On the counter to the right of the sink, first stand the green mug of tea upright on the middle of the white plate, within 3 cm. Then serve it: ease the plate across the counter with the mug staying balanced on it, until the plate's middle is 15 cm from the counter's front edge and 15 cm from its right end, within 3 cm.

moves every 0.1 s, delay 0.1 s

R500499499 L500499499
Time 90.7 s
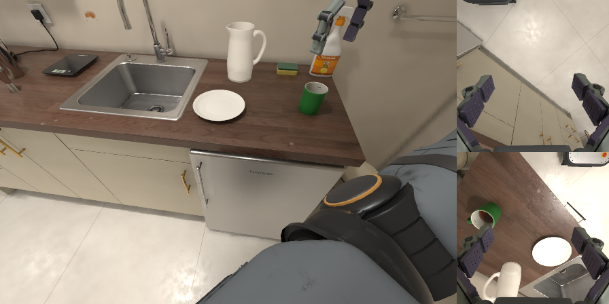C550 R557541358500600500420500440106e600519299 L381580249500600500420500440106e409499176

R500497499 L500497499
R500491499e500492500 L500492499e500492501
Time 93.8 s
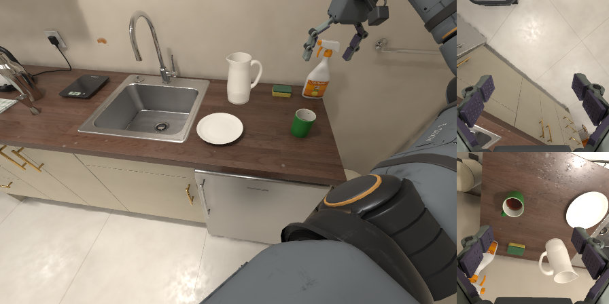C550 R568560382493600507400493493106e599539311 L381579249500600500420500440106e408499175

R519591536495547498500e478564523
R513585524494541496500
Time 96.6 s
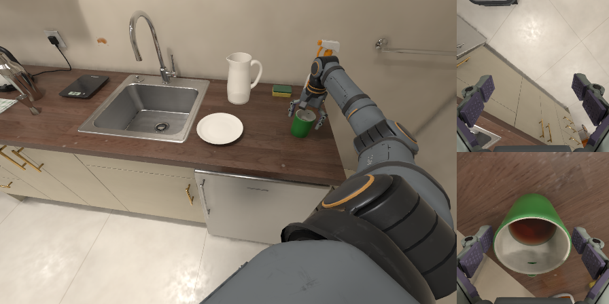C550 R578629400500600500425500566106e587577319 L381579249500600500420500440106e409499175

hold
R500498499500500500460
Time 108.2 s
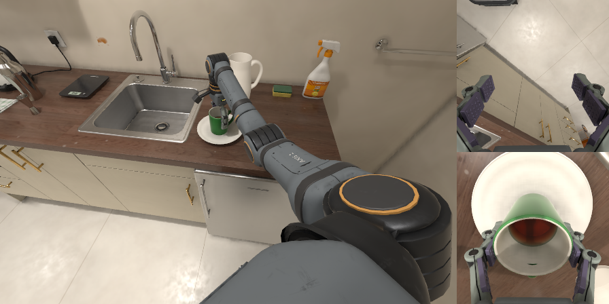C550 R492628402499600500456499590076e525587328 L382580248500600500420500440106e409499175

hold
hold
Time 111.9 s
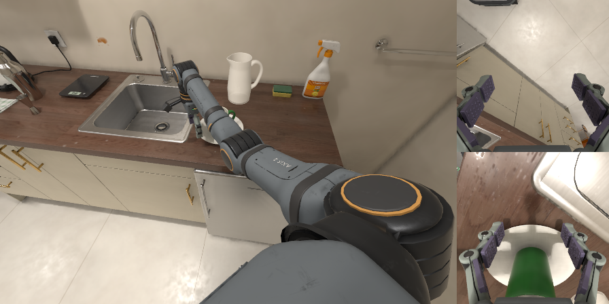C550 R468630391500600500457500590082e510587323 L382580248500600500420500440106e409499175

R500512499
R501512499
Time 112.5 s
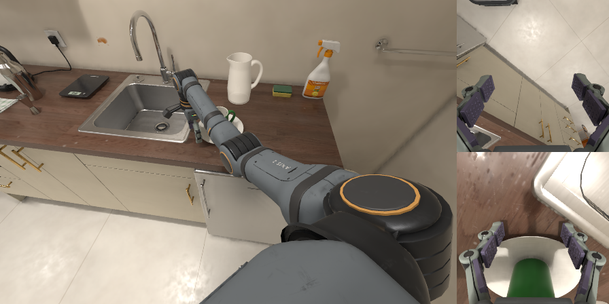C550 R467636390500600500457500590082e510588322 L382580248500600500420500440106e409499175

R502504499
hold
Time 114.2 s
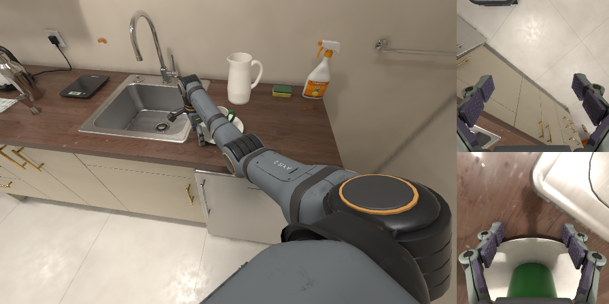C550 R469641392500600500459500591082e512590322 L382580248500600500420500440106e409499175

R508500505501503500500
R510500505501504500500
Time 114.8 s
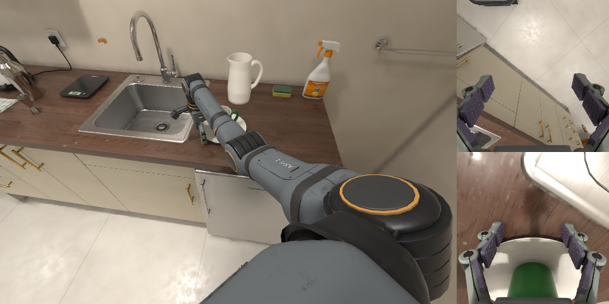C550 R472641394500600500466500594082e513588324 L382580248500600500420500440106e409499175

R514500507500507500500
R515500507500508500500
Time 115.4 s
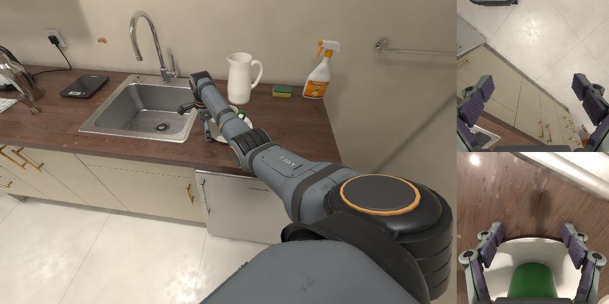C550 R478641398500600500477500597083e516588325 L382580248500600500420500440106e409499175

R518499506500507500500
R517499506500507500500
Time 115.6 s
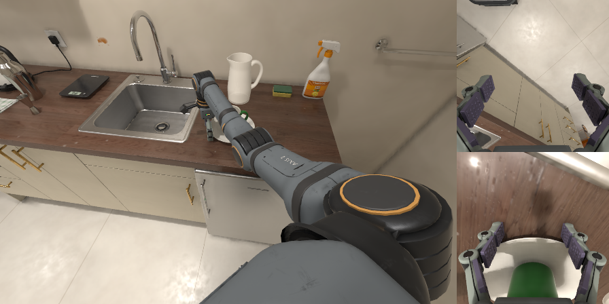C550 R481641399500600501481499598083e518588326 L382580248500600500420500440106e409499175

R517499506500507500500
R516499505500506500500
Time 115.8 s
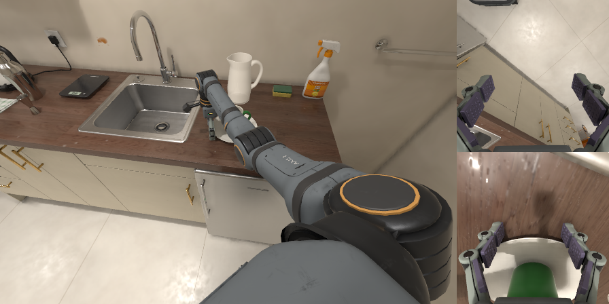C550 R483641400500600500485500599082e519588326 L382580248500600500420500440106e409499175

R516499504500506500500
R516499504501506500500
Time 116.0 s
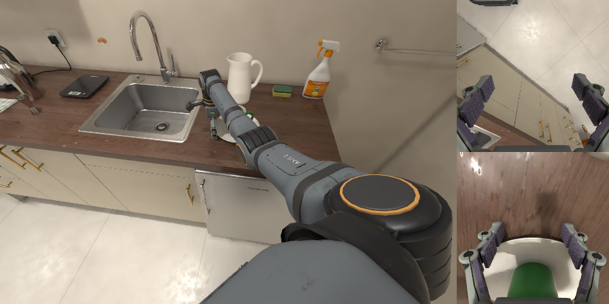C550 R486641401500600500489500599082e520587327 L382580248500600500420500440106e409499175

R516499503501506500500
R516499503500506500500
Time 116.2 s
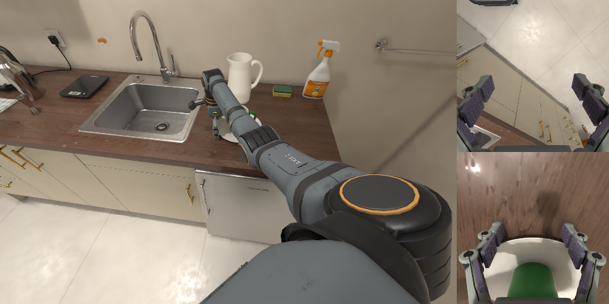C550 R488641402500600500493500600082e522588327 L382580248500600500420500440106e409499175

R516499502500506500500
R516500502500506500500
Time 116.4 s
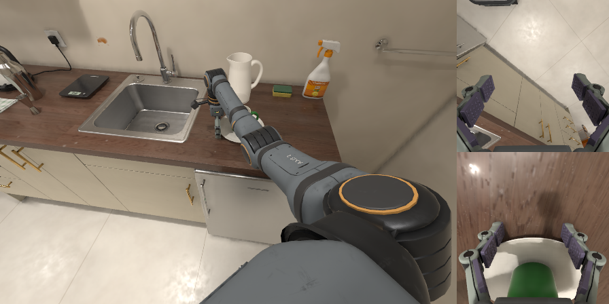C550 R490641403500600501496499600082e523588327 L382580248500600500420500440106e409499175

R515500501500506500500
R513500501500505500500
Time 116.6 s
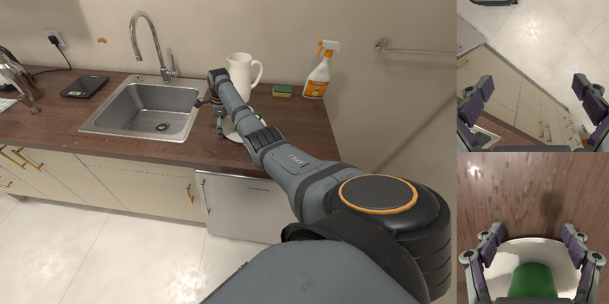C550 R493641403500600501500499600082e525588328 L382580248500600500420500440106e409499175

R513500500500504500500
R511500500500503500500
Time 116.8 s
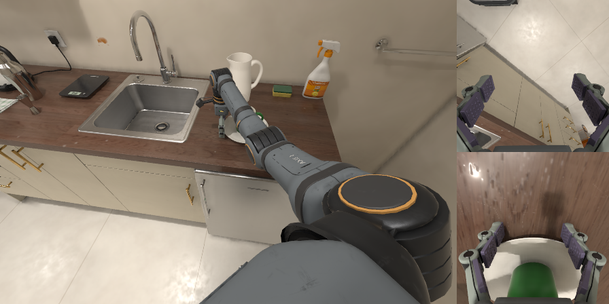C550 R495641404500600500503500600082e526589328 L382580248500600500420500440106e409499175

R510500500500503500500
R508500500
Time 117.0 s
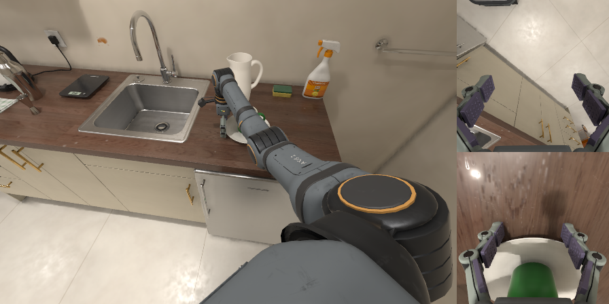C550 R497641404500600500505500600082e527589328 L382580248500600500420500440106e409499175

R507500500500502500500
R506500500
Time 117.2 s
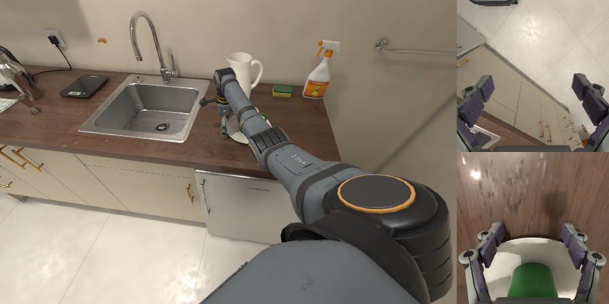C550 R498641404500600500507500600082e528589328 L382580248500600500420500440106e409499175

hold
R503500499501501500500
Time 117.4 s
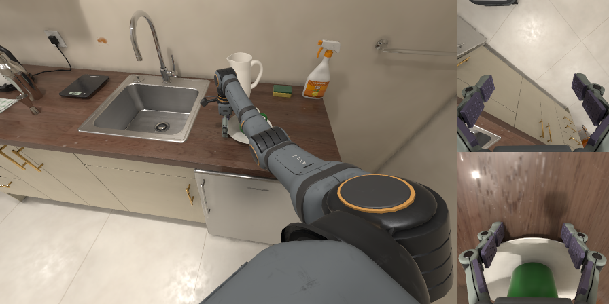C550 R499641404500600500507500600082e528589328 L382580248500600500420500440106e409499175

hold
R502500499
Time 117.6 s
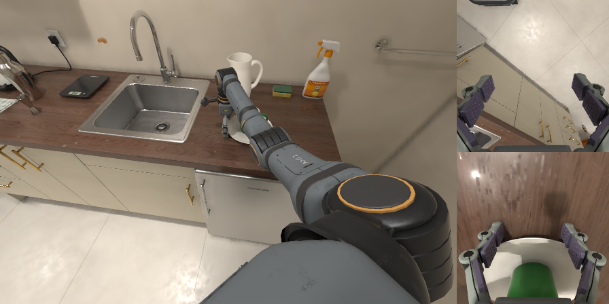C550 R499641404500600500508500600082e529590328 L382580248500600500420500440106e409499175

hold
hold
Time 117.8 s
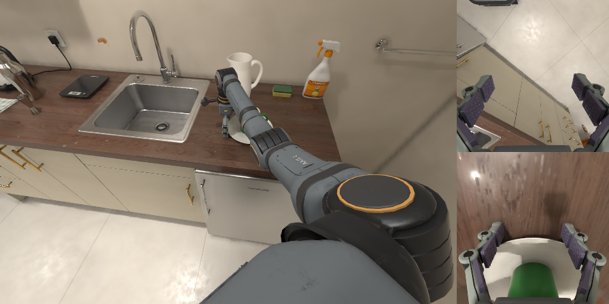C550 R499641404500600500508500600082e529590328 L382580248500600500420500440106e409499175

R503500500
R503499500500500500500
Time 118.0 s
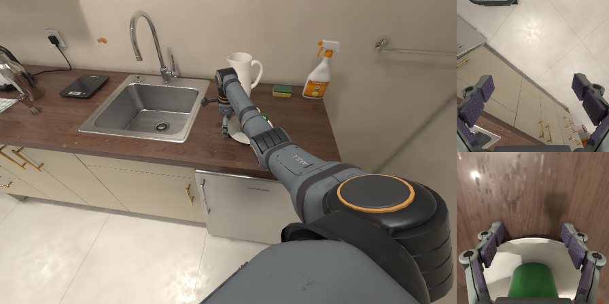C550 R499641404500600500508500600082e529590328 L382580248500600500420500440106e409499175

R505499500
R505500500
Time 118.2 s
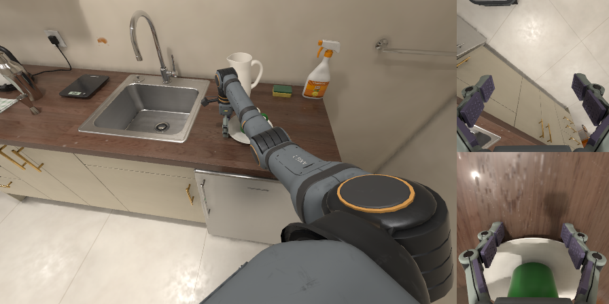C550 R499641404500600500508500600082e529590328 L382580248500600500420500440106e409499175

R506499500500501500500
R507499500500502500500
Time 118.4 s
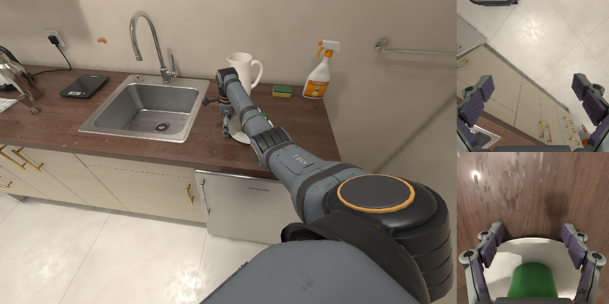C550 R500641404500600500509500600082e529590328 L382580248500600500420500440106e409499175

R509499500500503500500
R510499500500503500500
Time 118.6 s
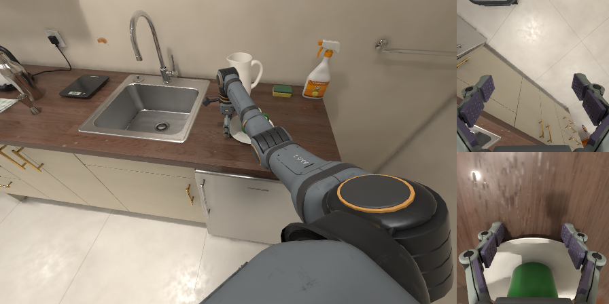C550 R501641405500600500510500600082e529590328 L382580248500600500420500440106e409499175

R512499499500503500500
R513499499500503500500
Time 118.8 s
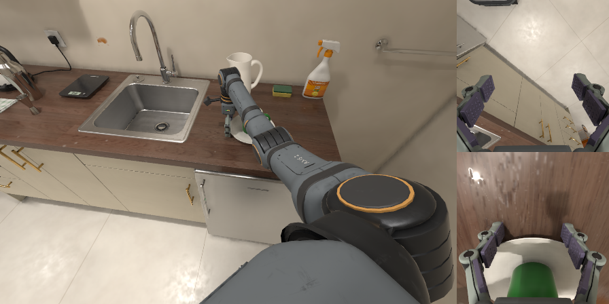C550 R502641405500600500511500599082e530590328 L382580248500600500420500440106e409499175

R515499499500504500500
R515499499500505500500
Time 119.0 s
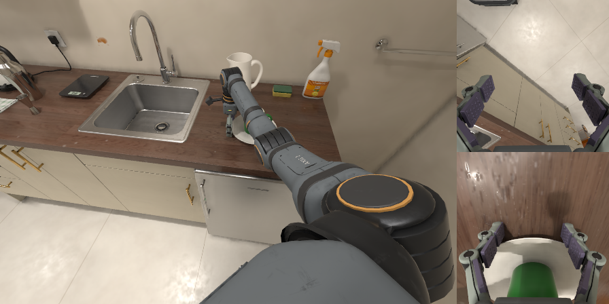C550 R504641405500600500513500599082e532590328 L382580248500600500420500440106e409499175

R516499499500505500500
R516499498500505500500
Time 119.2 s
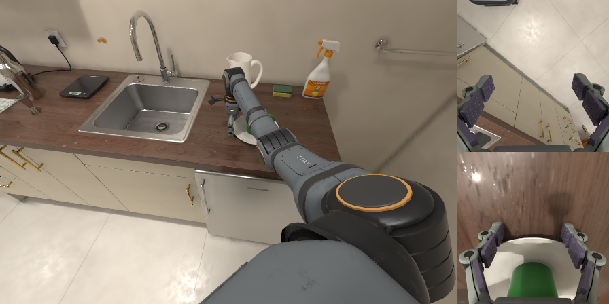C550 R506641405500600500516500599082e533591328 L382580248500600500420500440106e409499175

R517499498500505500500
R517499497500505500500
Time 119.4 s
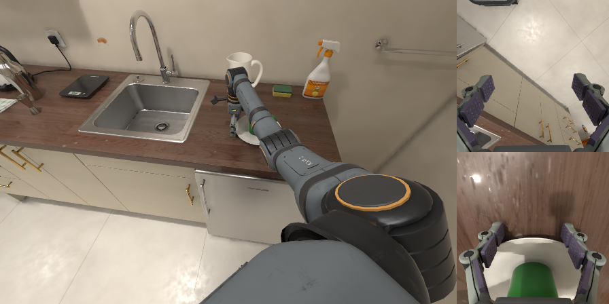C550 R509641405500600500519500598082e535591328 L382580248500600500420500440106e409499175

R518499498501505500500
R517499497500504500500
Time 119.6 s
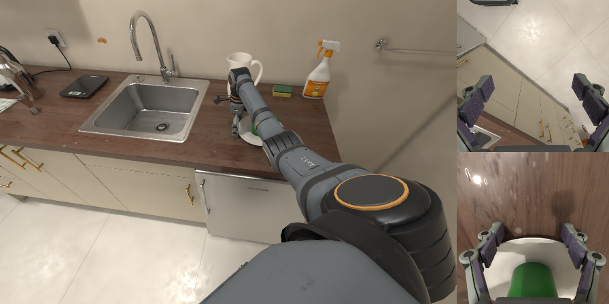C550 R511641405500600500522500598082e538592328 L382580248500600500420500440106e409499175

R518499498500504500500
R517499498500504500500
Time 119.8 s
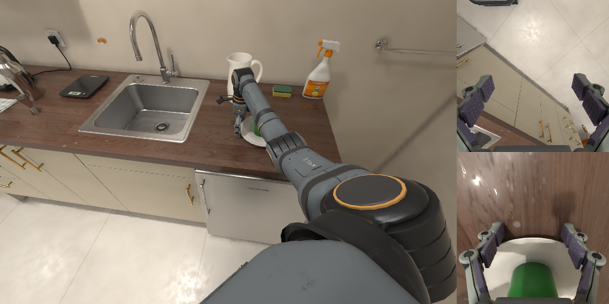C550 R514641404500600500524499597082e540593327 L382580248500600500420500440106e409499175

R518499498500504500500
R518499497500504500500
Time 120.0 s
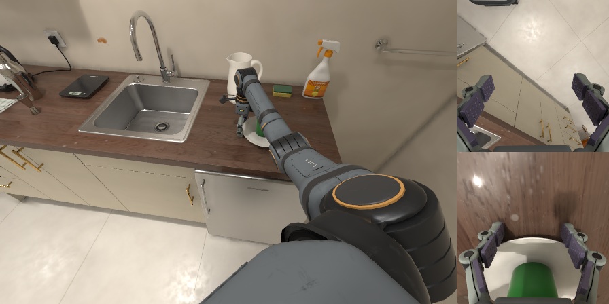C550 R517641404500600500526500596082e542593327 L382580248500600500420500440106e409499175

R518499496500504500500
R518499495500504500500
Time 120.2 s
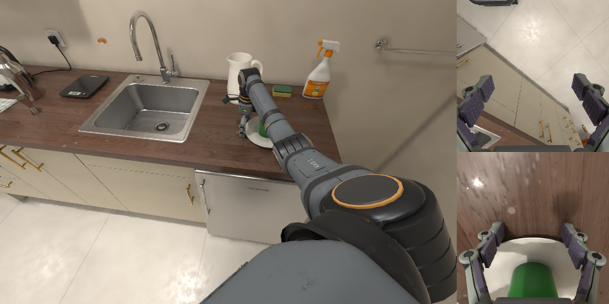C550 R520641404500600500529500596082e544594327 L382580248500600500420500440106e409499175

R517499495500504500500
R516499495500504500500
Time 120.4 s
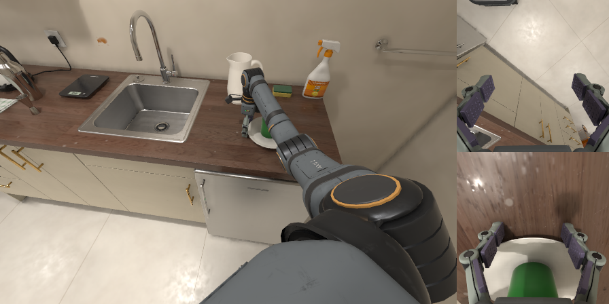C550 R523641404500600500531500595082e547594326 L382580248500600500420500440106e409499175

R516500495500503500500
R516500495500503500500
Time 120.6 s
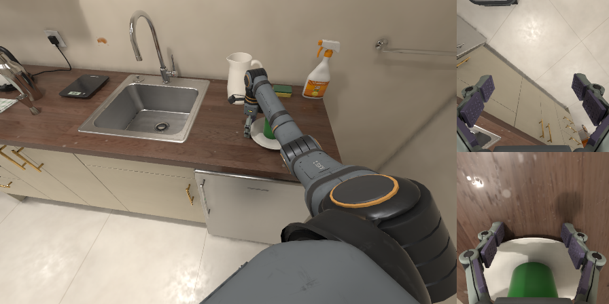C550 R525641403500600500533500594082e549595326 L382580248500600500420500440106e409499175

R517500495500503500500
R517500494500503500500
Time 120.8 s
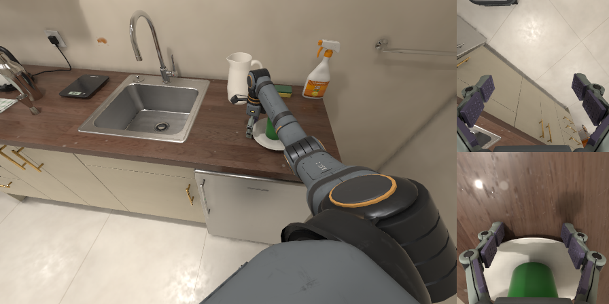C550 R528641402500600500535500594082e552595325 L382580248500600500420500440106e409499175

R517500494500503500500
R517500493500503500500
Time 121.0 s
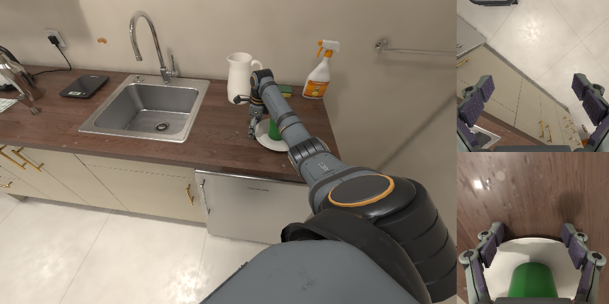C550 R530641402500600500537500593082e555595325 L382580248500600500420500440106e409499175

R517500494500503500500
R516500493500503500500
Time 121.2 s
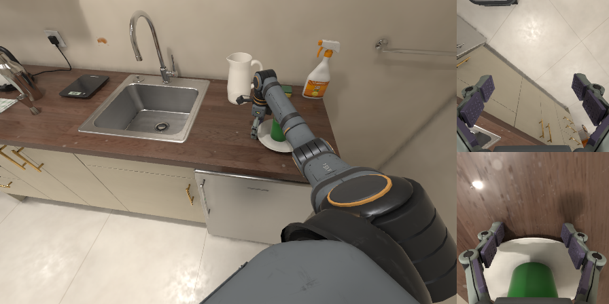C550 R533641401500600500538500592082e557596324 L382580248500600500420500440106e409499175

R516499494
R516499494500502500500
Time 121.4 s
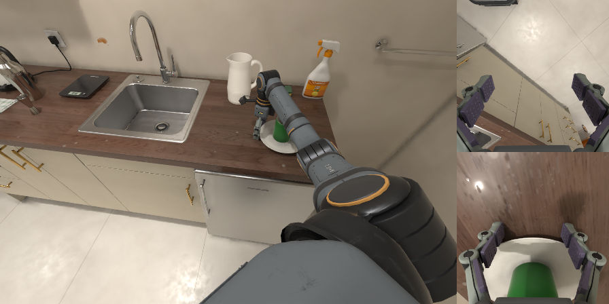C550 R535641400500600500540500592082e560596323 L382580248500600500420500440106e409499175

R517499494500502500500
R516499494500502500500
